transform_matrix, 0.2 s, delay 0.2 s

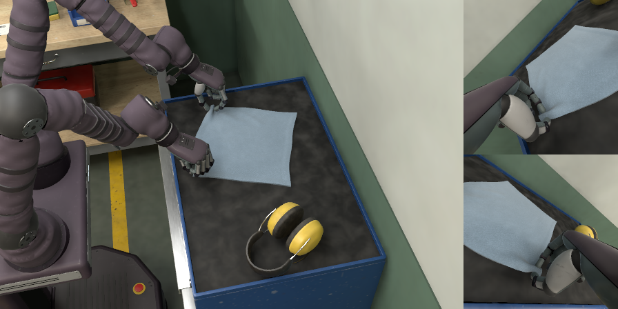R 496 -27 974, 1 0 -100, 94 -33 1, 0, tips 16 29 138, 16 54 137, 7 35 76, -9 32 66, -22 32 60. L 579 211 974, 0 0 -100, -94 33 0, 0, tips 16 -29 138, 16 -55 137, 7 -35 75, -9 -32 66, -22 -32 59. Camera 465 -958 2062, 9 66 -74, 98 -19 -5
right matrix: 0.328 0.945 0.006 0.496 0.945 -0.328 -0.004 -0.027 -0.002 0.007 -1.000 0.974; gripper: 0.000; thumb: 0.016 0.029 0.138; index: 0.016 0.054 0.137; middle: 0.007 0.035 0.076; ring: -0.009 0.032 0.066; little: -0.022 0.032 0.060
left matrix: -0.331 -0.944 0.002 0.579 -0.944 0.331 -0.001 0.211 0.000 -0.003 -1.000 0.974; gripper: 0.000; thumb: 0.016 -0.029 0.138; index: 0.016 -0.055 0.137; middle: 0.007 -0.035 0.075; ring: -0.009 -0.032 0.066; little: -0.022 -0.032 0.059

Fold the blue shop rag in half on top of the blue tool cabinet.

right matrix: 0.328 0.945 0.003 0.502 0.945 -0.328 -0.003 -0.029 -0.002 0.004 -1.000 0.973; thumb: 0.015 0.036 0.137; index: 0.016 0.049 0.137; middle: 0.007 0.035 0.069; ring: -0.009 0.034 0.060; little: -0.022 0.033 0.054
left matrix: -0.330 -0.944 0.001 0.586 -0.944 0.330 -0.001 0.210 0.001 -0.001 -1.000 0.973; thumb: 0.016 -0.036 0.137; index: 0.017 -0.049 0.137; middle: 0.007 -0.035 0.069; ring: -0.009 -0.034 0.060; little: -0.022 -0.034 0.054
